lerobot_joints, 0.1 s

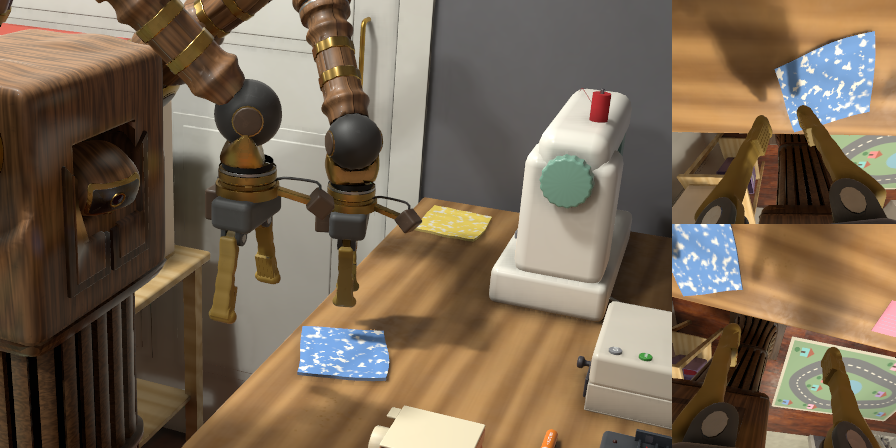R joints 155 -1 19 112 -11 -43 25, 410 -134 153, 0 0 -100, 0 -100 0, 100. L joints 134 4 29 103 -37 -42 64, 446 101 67, -1 1 -100, 27 -96 -1, 34. Torso joints 255. Camera 864 -1057 636, -33 87 -36, 93 37 4
{"right_j1.pos": 155.0, "right_j2.pos": -0.9, "right_j3.pos": 18.7, "right_j4.pos": 112.3, "right_j5.pos": -10.9, "right_j6.pos": -43.3, "right_j7.pos": 25.3, "right_grip.pos": 100, "left_j1.pos": 134.1, "left_j2.pos": 4.1, "left_j3.pos": 29.4, "left_j4.pos": 103.1, "left_j5.pos": -37.5, "left_j6.pos": -41.9, "left_j7.pos": 64.1, "left_grip.pos": 34, "t1.pos": 254.5}

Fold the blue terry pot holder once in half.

{"right_j1.pos": 155.0, "right_j2.pos": -0.8, "right_j3.pos": 18.7, "right_j4.pos": 112.3, "right_j5.pos": -10.9, "right_j6.pos": -43.3, "right_j7.pos": 25.2, "right_grip.pos": 100, "left_j1.pos": 131.7, "left_j2.pos": 2.2, "left_j3.pos": 27.8, "left_j4.pos": 102.6, "left_j5.pos": -37.4, "left_j6.pos": -38.5, "left_j7.pos": 66.4, "left_grip.pos": 34, "t1.pos": 254.6}
